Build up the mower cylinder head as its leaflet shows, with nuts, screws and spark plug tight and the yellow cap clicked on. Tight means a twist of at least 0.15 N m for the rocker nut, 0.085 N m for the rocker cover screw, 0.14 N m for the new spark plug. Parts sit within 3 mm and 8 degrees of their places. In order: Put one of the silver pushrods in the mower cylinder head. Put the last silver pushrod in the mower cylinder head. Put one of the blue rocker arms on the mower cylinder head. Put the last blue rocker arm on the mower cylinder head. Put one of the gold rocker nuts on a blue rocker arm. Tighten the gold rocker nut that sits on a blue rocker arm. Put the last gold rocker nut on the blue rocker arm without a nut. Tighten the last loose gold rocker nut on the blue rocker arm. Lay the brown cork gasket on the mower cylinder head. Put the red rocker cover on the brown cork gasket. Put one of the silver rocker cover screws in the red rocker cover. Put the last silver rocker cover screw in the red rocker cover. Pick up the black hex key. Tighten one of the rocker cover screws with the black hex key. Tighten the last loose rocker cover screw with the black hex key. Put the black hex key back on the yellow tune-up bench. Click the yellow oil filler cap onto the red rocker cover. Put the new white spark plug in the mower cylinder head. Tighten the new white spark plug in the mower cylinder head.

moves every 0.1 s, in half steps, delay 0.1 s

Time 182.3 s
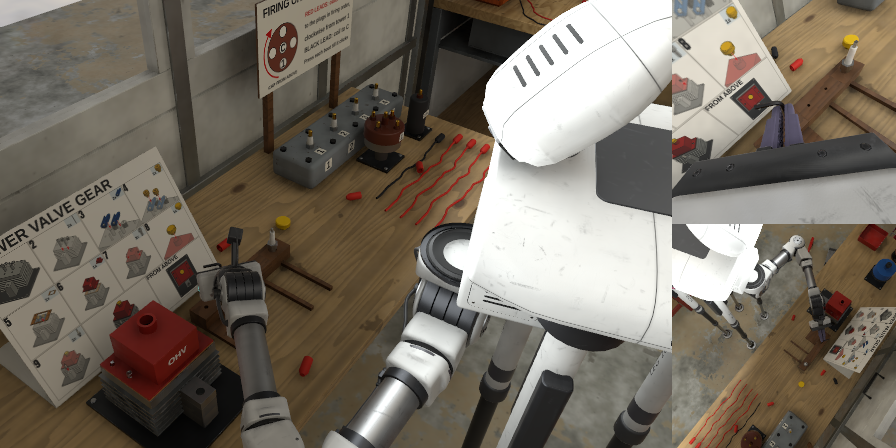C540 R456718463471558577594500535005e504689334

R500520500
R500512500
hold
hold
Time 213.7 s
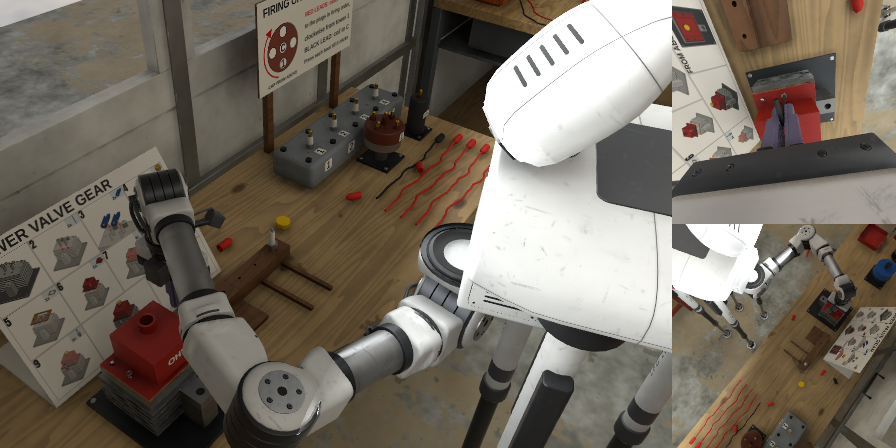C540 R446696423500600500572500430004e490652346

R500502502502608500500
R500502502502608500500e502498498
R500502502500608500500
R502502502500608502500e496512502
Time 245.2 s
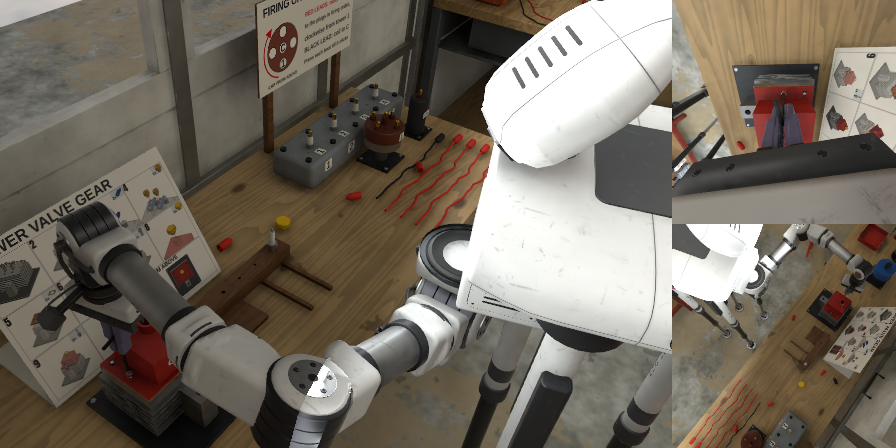C540 R429693398500600500407500538004e499644341

R500504500
R500504500
R500506500
R500508500
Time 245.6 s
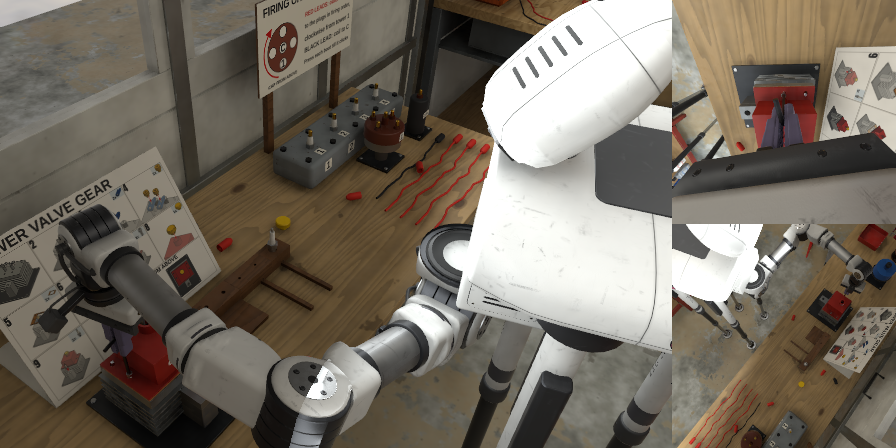C540 R429694398500600500407500538004e499644341

hold
hold
hold
R498500500500524502500
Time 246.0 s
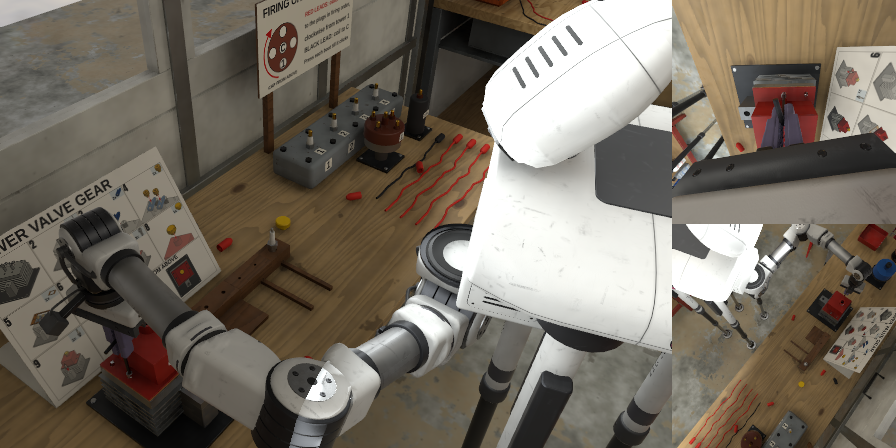C540 R429695398501600500407500538004e499644341

R498500500500550502500
R498502498498578500500
R498502498498600500500
R498502498500610502500
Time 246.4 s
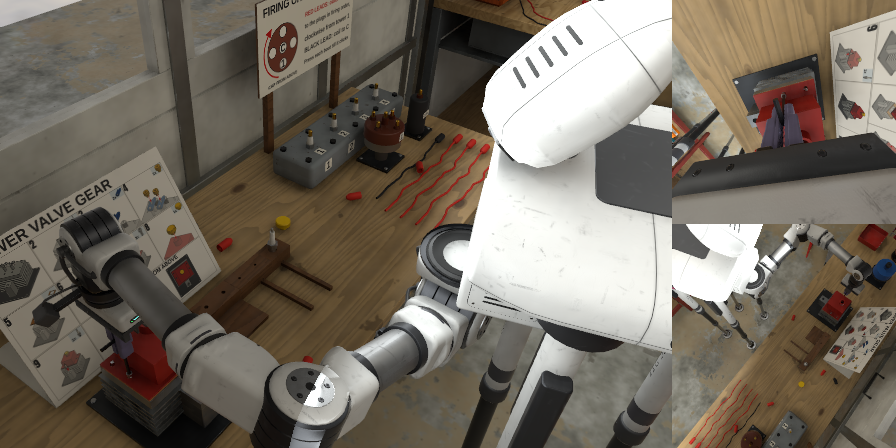C540 R429695398501600499433501574004e498648340

R498500498500612502500
R498500498500612502500
R498500498500610502500
R498500500500610500500e496510500
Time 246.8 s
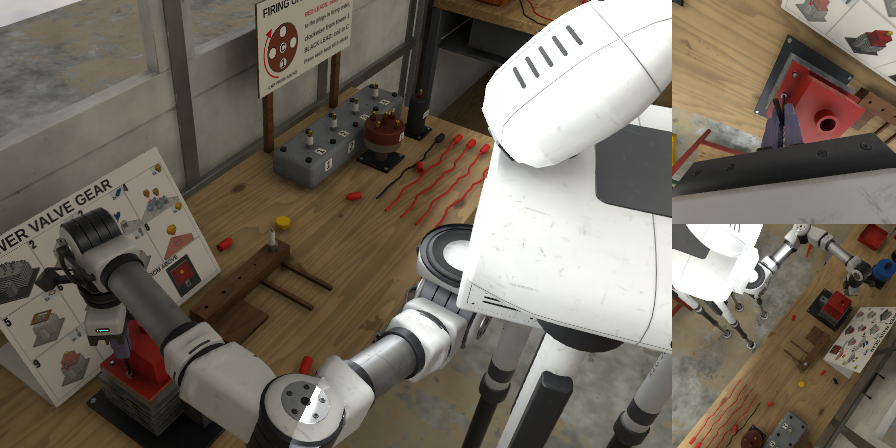C540 R429695398500600500520500598004e497652340

R498500500500612500500e500492502
R498500498500612502500
R498500498500612502500
R498500500500612502500e500500500
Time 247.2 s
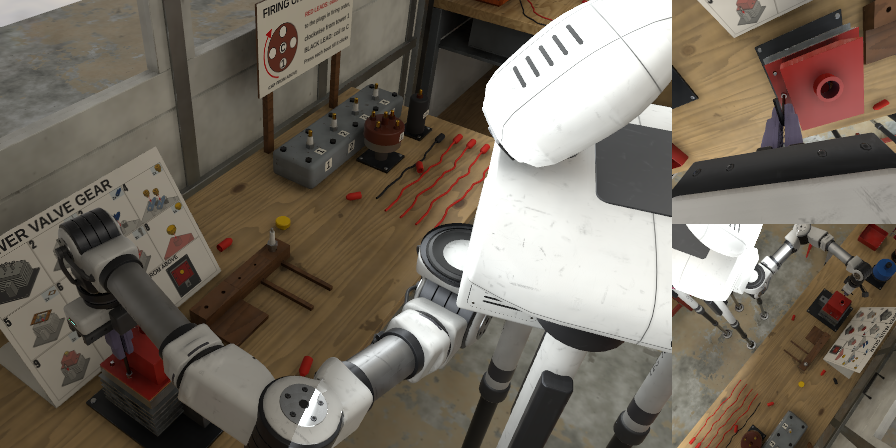C540 R429695397500600500580500560004e496653340

R498500500500610500500e504488500
R498500500500610502500
R498500500500612502500
R498500500500612500500e500500500
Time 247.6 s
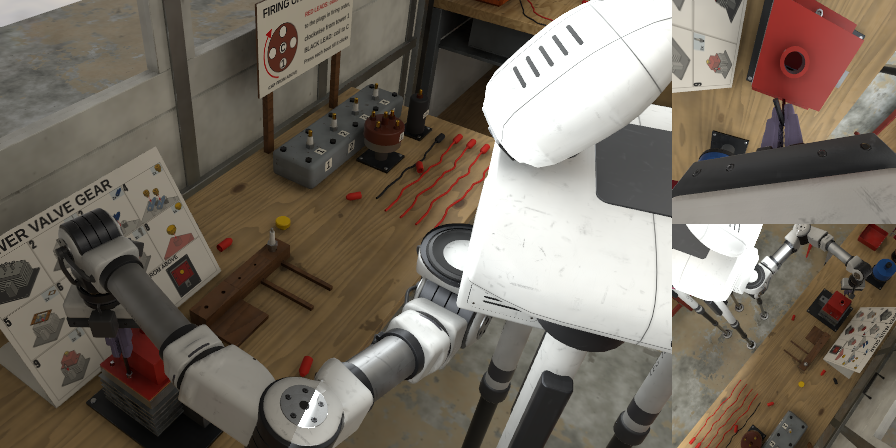C540 R429695397500600500598500481004e496653340

R498500500498612500500e502488502
R498500500498610502500
R498500500500610502500
R498502500500612500500e500498500
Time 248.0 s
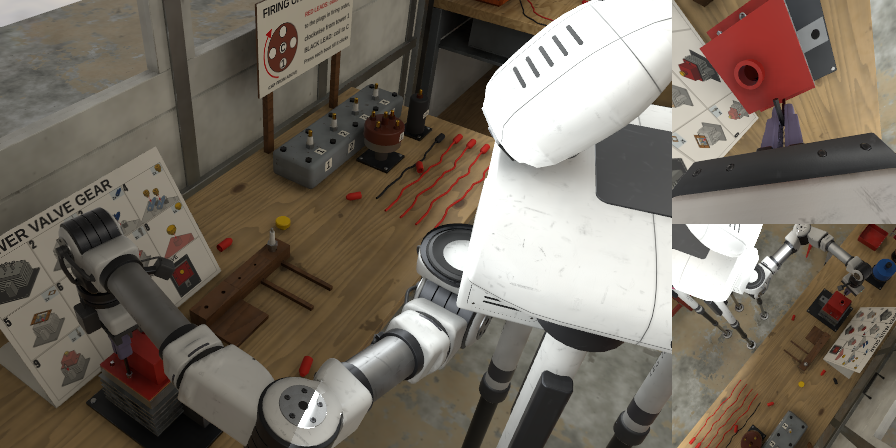C540 R429695397500600500552500414004e496654340

R498502500500612500500e504486500
R498502500500612502500
R498502500500604502500
R498502500500564502500
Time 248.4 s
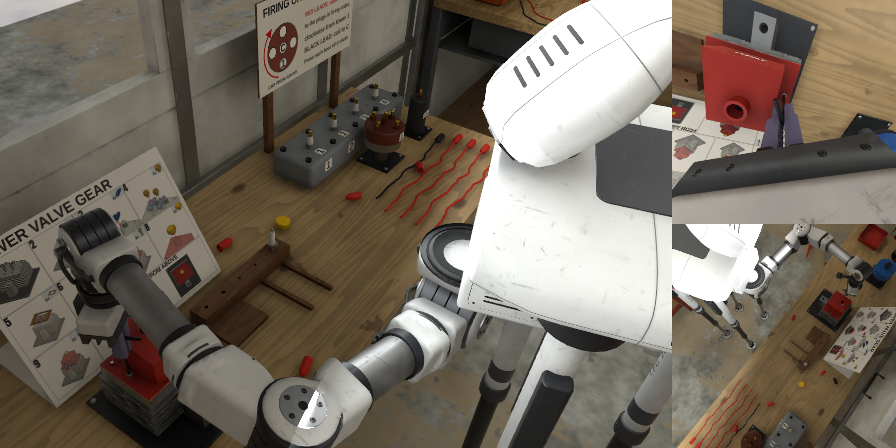C540 R428696398500600500471500404004e496654340

R498500500500522502500
hold
hold
R498492500500494502500
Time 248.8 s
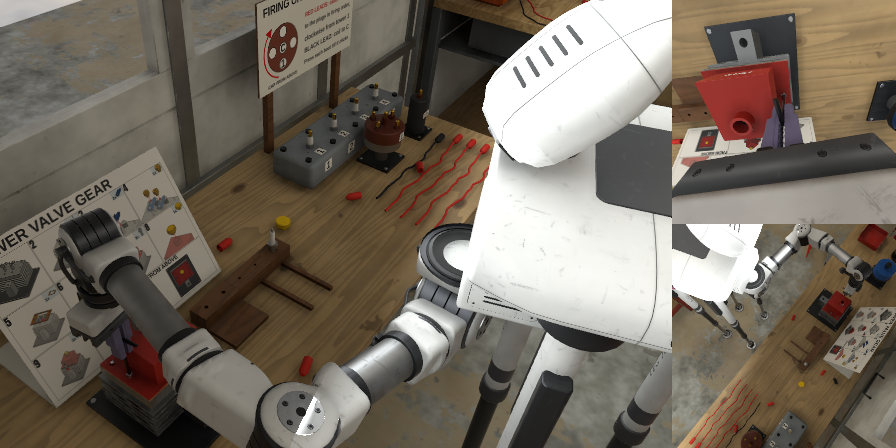C540 R428696398500600500453500412004e496654340

R500484500500480502500
R500478498500442502500
R502480498500404500500
R500482500500386500500
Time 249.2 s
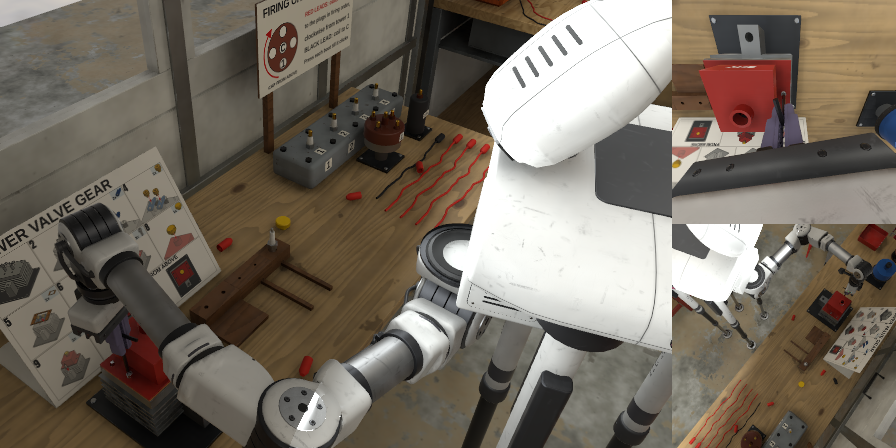C540 R428692397499600500482500402004e497650340

R500484500500384500500
R500488500502384500500
R500494500502384500500e512464505
R500498500500384500500
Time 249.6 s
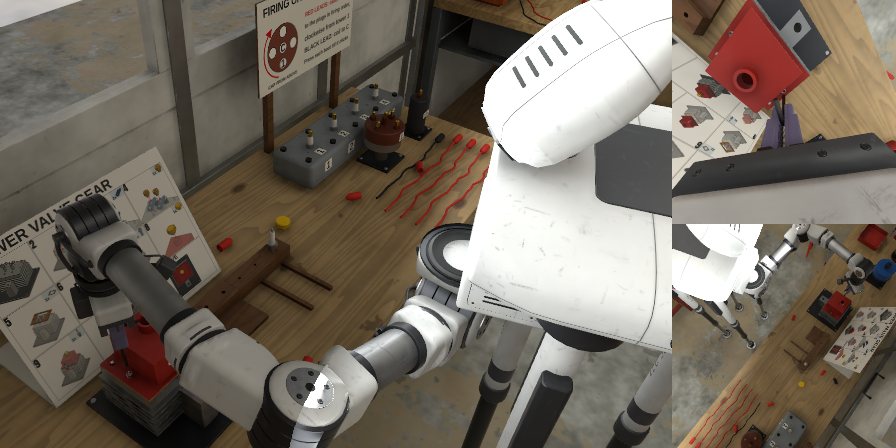C540 R429689397499600500564501423004e499643341

R500498500500384500500
R500500500502384500500e506484502
R500500500502384500500e502500498
R502500500500382500500e502498500
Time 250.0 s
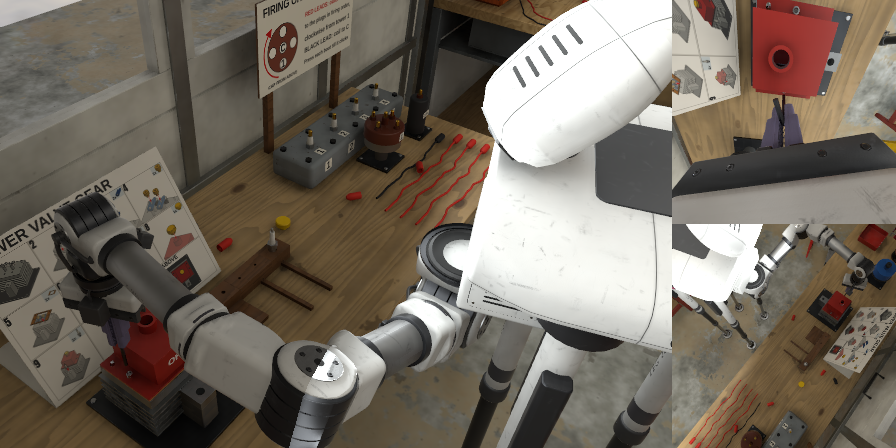C540 R429689397500600500600500499004e500639342

R502500500500382500500e500504498
R500500500500384500500
R500500500500384500500e500500500
R500500500500384500500e498504500
